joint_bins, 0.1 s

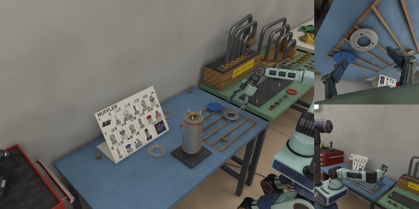R joints 81 81 86 100 -60 63 -49, 528 -152 88, 25 43 -87, -87 50 0, 120. Torso joints 278. Base. Camera -238 1251 1144, 60 -56 -57, -68 -73 0

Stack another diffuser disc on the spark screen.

127 131 123 128 124 124 128 221 128 128 128 128
